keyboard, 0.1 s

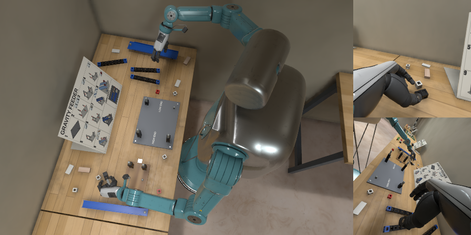R -31 1061 761, 0 100 0, -57 0 -82, 60, tips 15 9 125, 21 84 126, 4 84 125. L -290 1227 131, -32 70 64, 90 0 44, 17, tips 15 -25 124, 15 -70 125, 6 -44 74. Base. Camera 1282, 4 93 36, 100 -5 0

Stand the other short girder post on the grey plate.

R> x1 L> a1 f5 w1
